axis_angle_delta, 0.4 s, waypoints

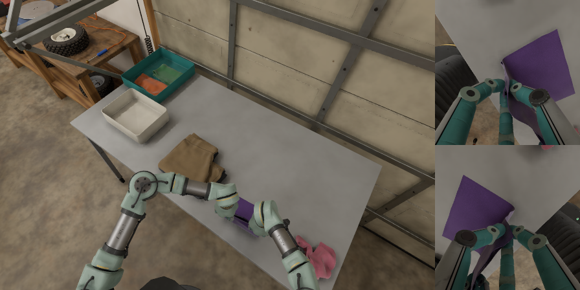R 569 -70 930, 5 1 -100, -99 -10 -5, 0, tips 0 -12 147, 4 3 149, -6 3 149. L 551 79 917, 6 1 -100, 99 11 6, 3, tips 0 6 149, 9 -7 148, -8 -8 148. Base. Camera 249 -99 1959, 45 33 -83, 59 -81 0

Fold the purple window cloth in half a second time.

right position: -2.7 -0.1 0.1; gripper: 0.3; thumb: 0.0 1.1 -0.5; index: -1.6 -1.0 -1.1; middle: 1.7 -0.9 -1.1
left position: -2.7 -0.1 0.0; rotation: 0.29 0.96 0.04 0.1; gripper: 0.0; thumb: 0.0 -1.6 -0.8; index: -1.4 1.0 -0.8; middle: 1.3 1.0 -0.9
base: 2.3 -0.1 0.0
